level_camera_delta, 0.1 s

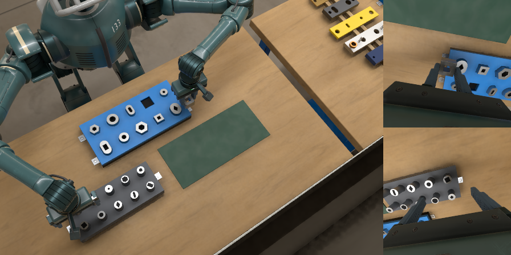R -258 1122 222, 0 100 0, -84 0 -54, 110. L 60 1162 632, 0 100 1, -87 0 -50, 36. Base. Camera 1253, 6 91 41, 100 -6 0

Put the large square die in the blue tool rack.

R500499500 L455499504499498501465 B500500500
